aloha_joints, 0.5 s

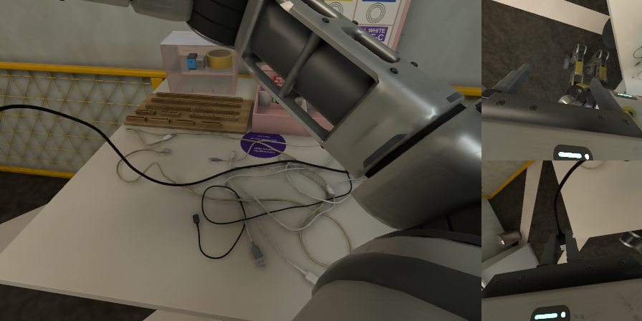R joints 108 5 -80 84 -97 96 135, 474 57 216, 42 5 -91, -74 -55 -38, 14. L joints 19 146 14 91 152 -115 14, 233 330 412, 0 0 -100, 0 -100 0, 110. Torso joints 234. Base. Head -40 42. Camera 104 -54 364, 57 -48 -67, -64 -77 0
[0.336, 2.556, 0.251, 1.595, 2.654, -2.011, 0.248, 1.00, 1.890, 0.088, -1.396, 1.469, -1.692, 1.668, 2.348, 0.13, 0.234, 0.000, 0.000, 0.000, -0.696, 0.733]

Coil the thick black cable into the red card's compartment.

[0.336, 2.556, 0.251, 1.595, 2.654, -2.012, 0.248, 1.00, 1.651, -0.181, -1.501, 0.962, -1.644, 1.588, 2.197, 0.00, 0.234, 0.000, 0.000, 0.000, -0.695, 0.732]
